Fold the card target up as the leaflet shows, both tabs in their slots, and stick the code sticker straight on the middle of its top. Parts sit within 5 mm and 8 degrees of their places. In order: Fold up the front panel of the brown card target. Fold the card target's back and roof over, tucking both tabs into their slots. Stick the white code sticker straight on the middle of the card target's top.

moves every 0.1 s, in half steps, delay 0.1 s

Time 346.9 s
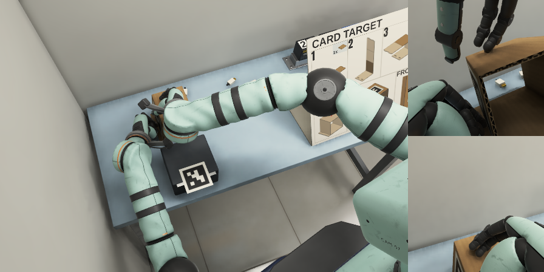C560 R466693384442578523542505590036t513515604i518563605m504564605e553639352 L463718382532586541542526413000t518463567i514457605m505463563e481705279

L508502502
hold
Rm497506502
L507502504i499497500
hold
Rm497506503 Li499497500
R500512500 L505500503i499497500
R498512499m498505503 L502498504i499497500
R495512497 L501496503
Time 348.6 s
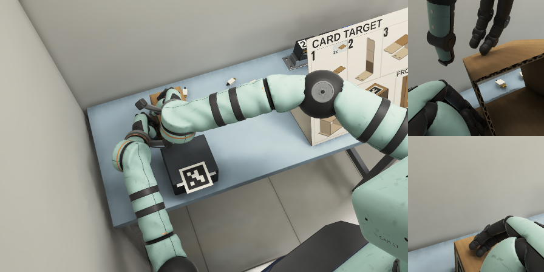C560 R464692383442578522542506591036t513515604i518563605m503564606e552639351 L463718382532586540542525413000t518463567i514458605m505463563e481704279

Rm498505501 Li499496500
hold
Rm499505501
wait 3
Rm499504501
hold
L503500502
hold
L502498501
Rm499503501
hold
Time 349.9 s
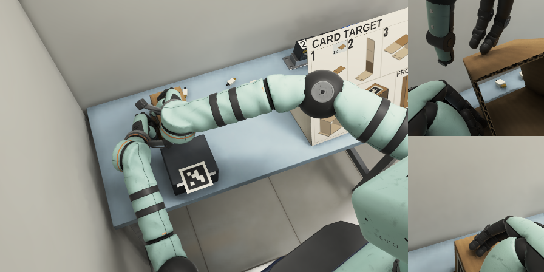C560 R464693383442578522542506591036t513515604i518563605m503564605e552639351 L463718382532586540542525413000t518463567i514458605m505463563e481704279

R502502501 L503496499
L503494499i499495501
R502498501 L503494502
hold
Rm499502501
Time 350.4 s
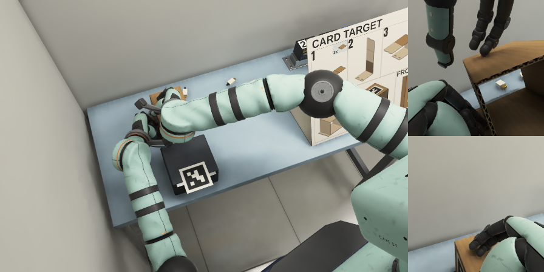C560 R464693383442578522542506591036t513515604i518563605m503565605e552639351 L463717383532586540542525413000t518463567i514457605m505463563e481704279

Li499496500
Rm500501501 L505496499
L507496500
Rm500500501 L506498501
Li499497500
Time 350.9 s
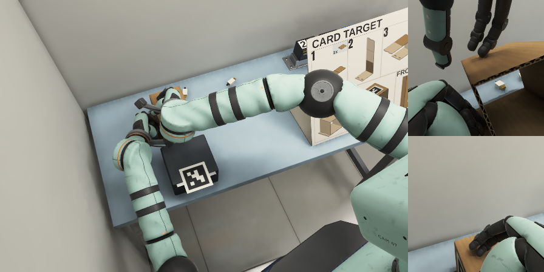C560 R464693383442578522542506591036t513515604i518563605m503565606e552639351 L464717383532586540542525413000t518463567i514457605m505463563e481704279

Li500501500
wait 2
Rm500500499 Li500501499
Li500502499
Rm500499499
